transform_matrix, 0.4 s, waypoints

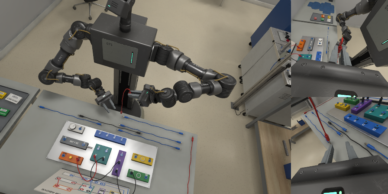R 332 17 891, 46 73 -50, 84 -54 0, 39. L 374 146 1216, -15 -85 -50, -98 18 0, 12. Base. Camera 885 224 1986, -56 0 -83, -24 96 16
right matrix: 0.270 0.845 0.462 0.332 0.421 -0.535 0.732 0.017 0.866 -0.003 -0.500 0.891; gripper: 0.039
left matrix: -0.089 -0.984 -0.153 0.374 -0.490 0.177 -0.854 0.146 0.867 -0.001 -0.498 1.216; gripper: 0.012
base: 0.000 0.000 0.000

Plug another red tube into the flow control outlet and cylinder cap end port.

left matrix: -0.089 -0.984 -0.153 0.374 -0.489 0.177 -0.854 0.146 0.867 -0.001 -0.497 1.216; gripper: 0.000
